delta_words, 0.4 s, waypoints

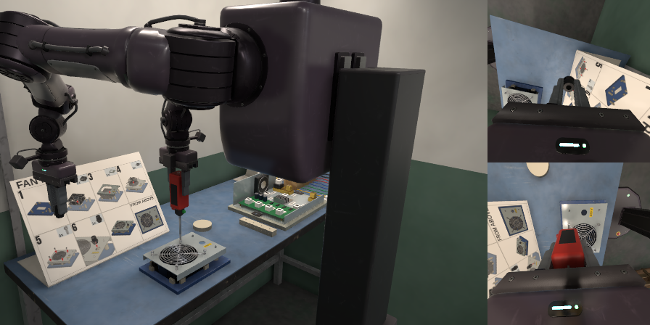R -179 397 1021, 0 100 0, 81 0 -58, 42. L -458 397 869, 0 100 0, -86 0 50, 18. Base. Camera 622, 1 29 96, 100 -3 0

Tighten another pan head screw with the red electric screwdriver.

R up 8 near 1 ccw 1 close 10 L near 1 close 9 B500500500
